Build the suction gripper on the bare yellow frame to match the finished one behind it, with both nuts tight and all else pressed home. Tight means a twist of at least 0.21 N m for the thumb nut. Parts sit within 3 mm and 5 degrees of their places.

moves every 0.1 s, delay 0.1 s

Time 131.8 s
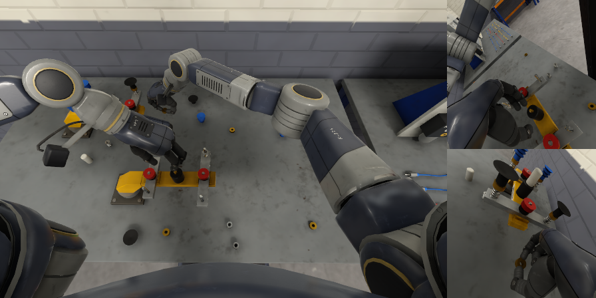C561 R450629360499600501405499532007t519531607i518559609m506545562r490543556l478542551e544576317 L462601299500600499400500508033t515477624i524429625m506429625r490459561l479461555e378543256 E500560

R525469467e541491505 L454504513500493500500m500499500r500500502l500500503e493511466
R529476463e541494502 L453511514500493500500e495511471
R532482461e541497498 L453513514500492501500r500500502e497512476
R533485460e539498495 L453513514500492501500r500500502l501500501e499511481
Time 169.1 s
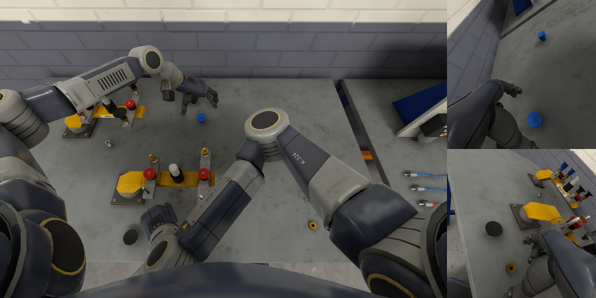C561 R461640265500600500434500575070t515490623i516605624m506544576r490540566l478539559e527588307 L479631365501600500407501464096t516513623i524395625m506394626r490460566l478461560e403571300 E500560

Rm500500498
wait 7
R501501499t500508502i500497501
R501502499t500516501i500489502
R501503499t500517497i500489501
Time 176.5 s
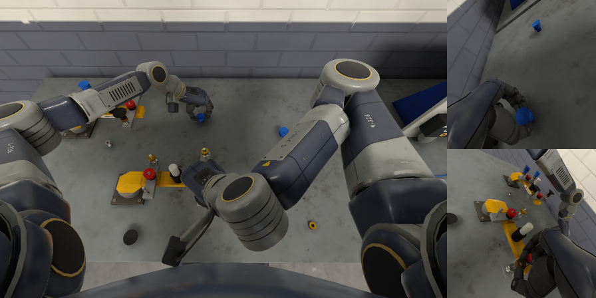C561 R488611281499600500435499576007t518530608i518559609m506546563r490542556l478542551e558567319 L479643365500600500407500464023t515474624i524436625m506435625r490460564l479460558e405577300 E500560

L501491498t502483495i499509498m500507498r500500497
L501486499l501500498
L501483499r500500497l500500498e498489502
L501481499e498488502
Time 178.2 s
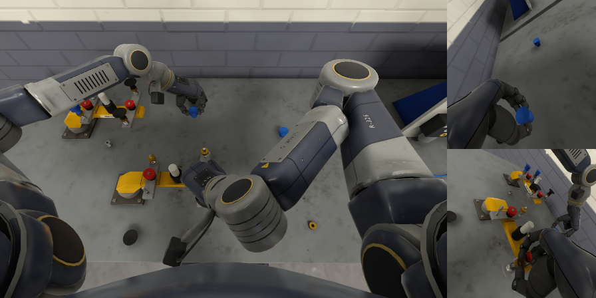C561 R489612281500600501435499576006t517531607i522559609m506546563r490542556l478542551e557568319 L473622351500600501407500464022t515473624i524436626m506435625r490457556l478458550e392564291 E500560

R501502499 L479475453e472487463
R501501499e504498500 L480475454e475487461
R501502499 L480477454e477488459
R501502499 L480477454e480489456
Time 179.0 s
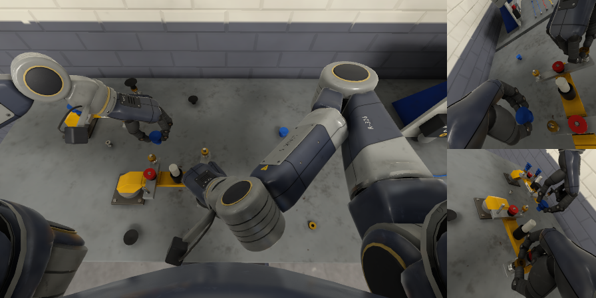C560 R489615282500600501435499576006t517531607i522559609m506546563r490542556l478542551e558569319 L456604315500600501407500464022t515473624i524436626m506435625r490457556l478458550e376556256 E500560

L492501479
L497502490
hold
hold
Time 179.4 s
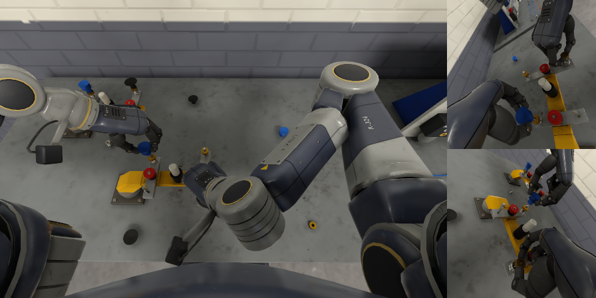C560 R489615282500600501435499576006t518531607i522559609m506546563r490542556l478542551e559569319 L453603307500600500407500464022t515473624i524436626m506435625r490457556l478458550e375556244 E500560

Rt503507496i499487491
R501500498 L501500499500500499500
R500504498 L501502499
R499508498t503506498 L501504499
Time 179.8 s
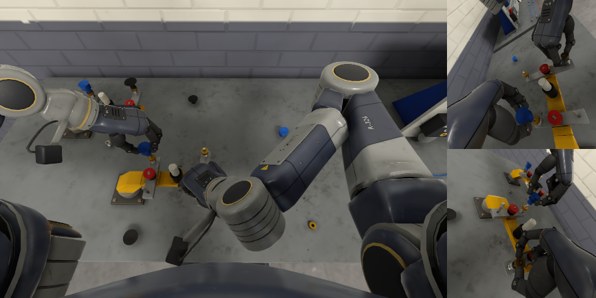C561 R489615282500600501435499576005t517531608i528557608m506546563r490542556l478542551e558569319 L453603307501600500407501464022t515473624i524436626m506435625r490457556l478458550e375556244 E500560

R500507498t501502499i494493495 L501504498
R500504498t500499500i499501501 L501502498
Rt501497501i500503501 L501501499
R500497498t501496500i502503500 L501501499
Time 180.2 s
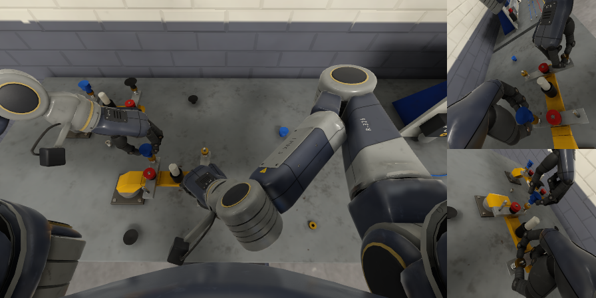C560 R489617282500600501435499576007t516530608i526558609m506546563r490542556l478542551e559570319 L453605307501600500407501464022t515473624i524436626m506435625r490457556l478458550e375557244 E500560

R500485499t501495499i502504499 L501501499
R500471502501499499500t500497499i497505500m500499505r500500503l500500503e498482503 L501501499
R499465513502496498500t499492500i494512500m500498507r500499504l500499503 L501502499
R497466526503494497500t498489502i492517501m500498507r500498507l501498506 L501502499
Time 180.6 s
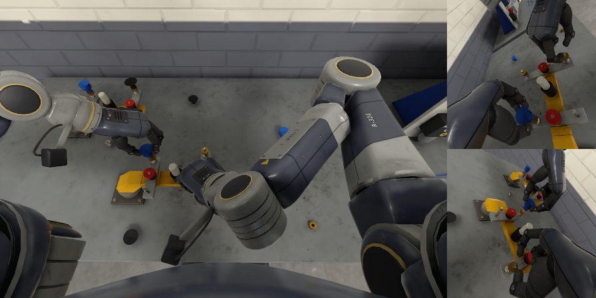C560 R488607284501600503433499574016t517524608i525566609m506544567r490542559l478541553e559564320 L453605307501600500407501464022t515473624i524436626m506435625r490457556l478458550e375558244 E500560

R495480539503494497500t498491500i493514500m500500506r500499504l500499503 L501502499
R493496548503494497500i495507500m500500505r500500504l500500503 L501503499
R492507552503494497500i497502499r500500502l500500502e527503494
R492513552503493497500i497500500r500499503e520503494 Lt502484496i498511497
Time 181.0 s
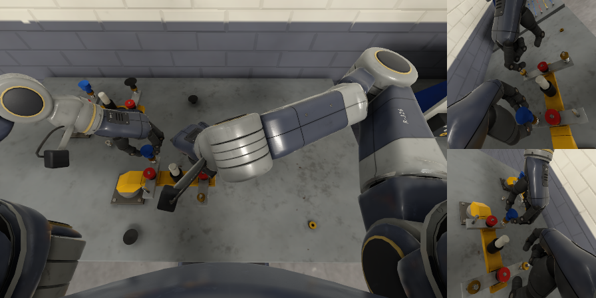C560 R485603304506600507426499567031t515515608i518579609m506543574r490541564l478540557e571562318 L453607307501600500407501464022t515473624i524436626m506435625r490457556l478458550e375558244 E500560

R491515552504493497500i498500500r500500502e514504496
R492515552504493498500r500500502l501500501e510506497
R492515552504493498500r500500501e504507498 Le500497502
R492515552504494498500e498505500
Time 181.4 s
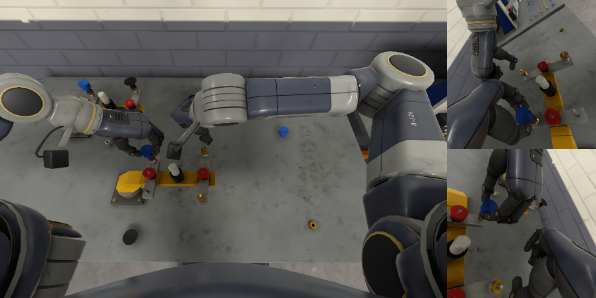C560 R481608324509599512420500560031t515515608i516579609m506543574r490541566l479540559e575562317 L453606307501600500407501464022t515473624i524436626m506436625r490457556l478458550e375558244 E500560

R492515551505494498500l500499501e494504501
R492515551505493498500e493507501
R492516551505493498500e488507502
R492518550504493498500e484507503
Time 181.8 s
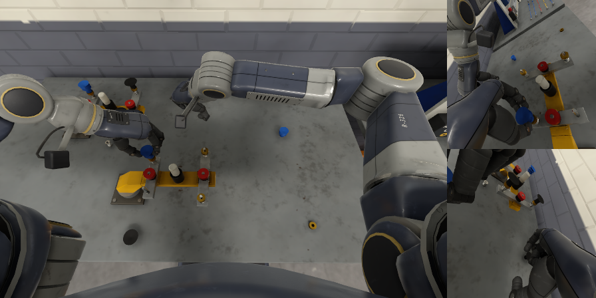C560 R476616350511597520414500551031t515515608i516579609m506543574r490540566l479539560e572566318 L453607307501600500407501464022t515473624i524436626m506436625r490457556l478458550e375558244 E500560

R492517550504493498500e482507503
R492516550505494498500e477509503
R492516549505494498500e474510502
R492517548505493498500e470510501
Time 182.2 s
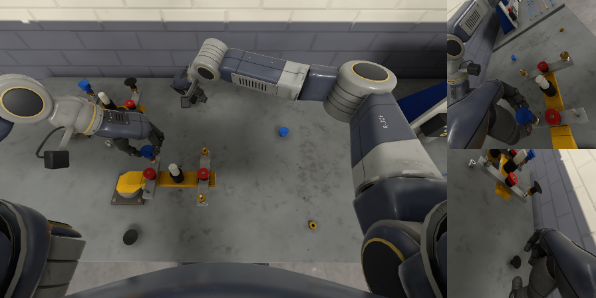C561 R472623373512596526409500542031t515515608i516579609m506543574r490540566l478539560e562569319 L453606307501600500407501464022t515473624i524436626m506436625r490457556l478458550e375558244 E500560

R493524544505493499500e469513499
R494531536505494499500e467518497
R496530522504495499500
R498525508503496499500
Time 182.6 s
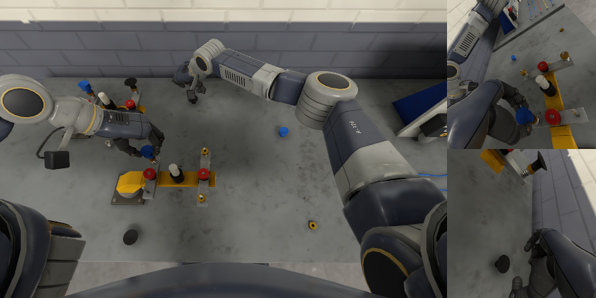C561 R470634389512594532406500534031t515515608i516579609m506543574r490540566l478539560e549575318 L453607307501600500407501464022t515473624i524436626m506436625r490457556l478458550e375558244 E500560

R500514500
R501505498
hold
hold
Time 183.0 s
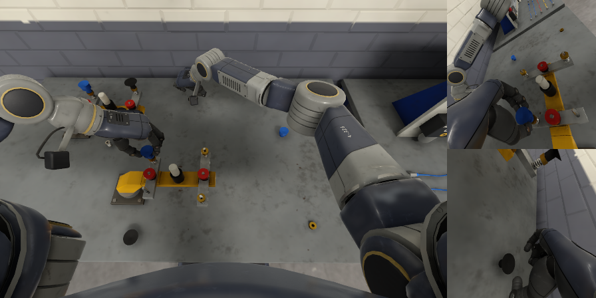C561 R469638390511593534405500532031t515515608i516579609m506543574r490540566l478539560e548577317 L453607307501600500407501464022t515473624i524436626m506436625r490457556l478458550e375558244 E500560

R500507499
R500515500
R500520500
R501521500
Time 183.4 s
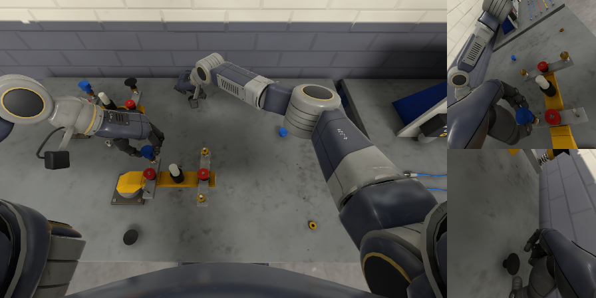C561 R469644390511593534405500532031t515515608i516579609m506543574r490540566l478539560e546580316 L453607307501600500407501464022t515473624i524436626m506436625r490457556l478458550e375558244 E500560

R501518500
R502513499t501503499i501496499
R501506499t501505499i501495499
R500502499t501504499
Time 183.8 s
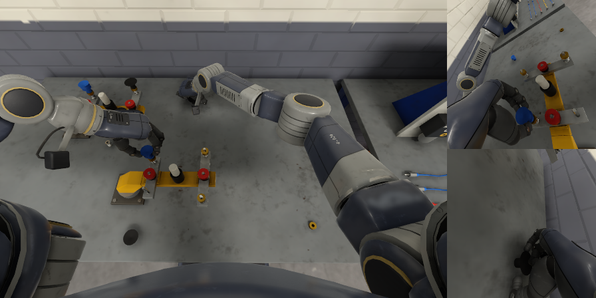C561 R469650391511593534405500532027t516517607i516576608m506543574r490540566l478539560e543583314 L453607307501600500407501464022t515473624i524436626m506436625r490457556l478458550e375558244 E500560

Rt501505499i501495499
R502500498i501495500
Ri500495500
Rt500502500i500495500
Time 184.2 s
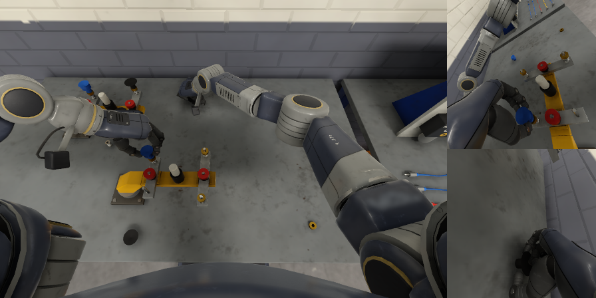C561 R469650391511593534405500532020t517522606i517570608m506544574r490540566l478539560e543584314 L453607307501600500407501464022t515473624i524436626m506436625r490457556l478458550e375558244 E500560

Ri500495500
Rt500503500i500495500
Rt501503500i501495500
Rt501504500i501495500
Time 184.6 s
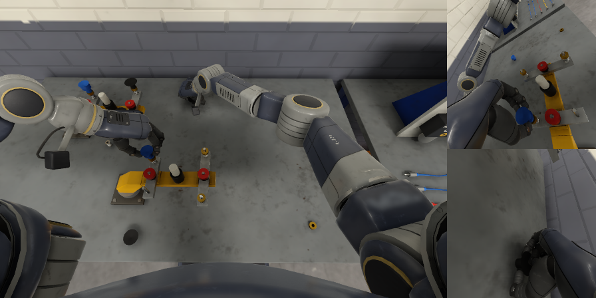C561 R469650391511593534405500532015t517524606i517565608m506544574r490540566l478539560e543584314 L453607307501600500407501464022t515473624i524436626m506436625r490457556l478458550e375558244 E500560

R501498498t501504500i501495500
R501496498t500504500i500495500
R501492499t500504500i500495500
R501489499t500504500i500495500
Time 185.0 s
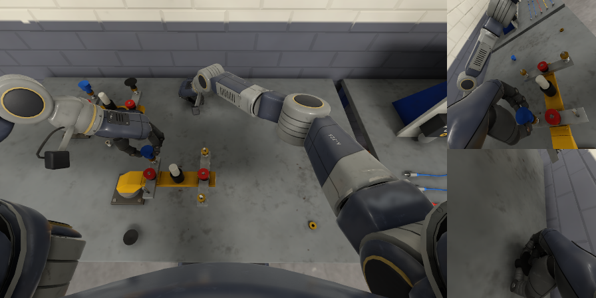C561 R469649390512593534405500532007t518529606i518559608m506543574r490540566l478539560e544583314 L453607307501600500407501464022t515473624i524436626m506436625r490457556l478458550e375558244 E500560

R501485499t500500499i500499499
R501483499t500502498i501497497m500500498r500500498l500501498
R501482499t500503498i501496497m500500497r500500497l501500497e504489504
R501484498m500500497l501501497
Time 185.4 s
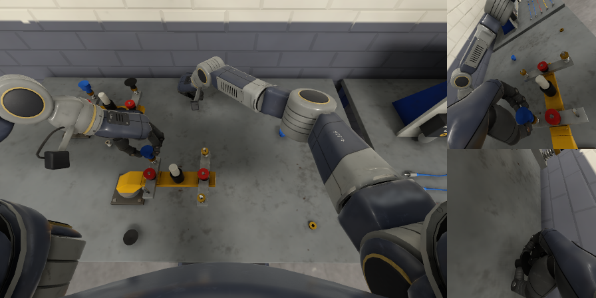C561 R469643391511593534405500532005t517531606i519558607m506544572r490540565l478539558e546580316 L453607307501600500407501464022t515473624i524436626m506436625r490457556l478458550e375558244 E500560

R501488498t501504499i501495498m500500497r500500497l501501497
R501493498m500500497r500500497
Rm500500497r500500497l500500498
Rm500500497r500500497l500500498
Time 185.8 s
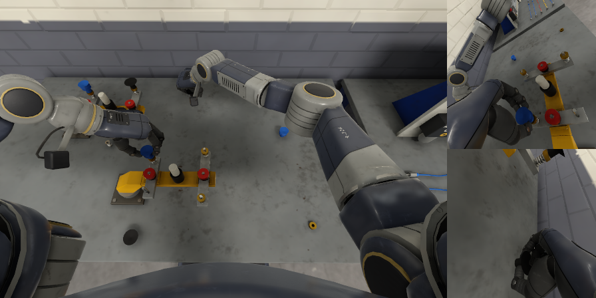C561 R469639390511593534405500532004t518532606i519559608m506544569r490540562l479540555e547578317 L453607307501600500407501464022t515473624i524436626m506436625r490457556l478458550e375558244 E500560

hold
Rt499502498m500500497r500501497l500501498
R501497497 Li497511496m501507497
R503491490m500500497r500501498l500501498
R505484480
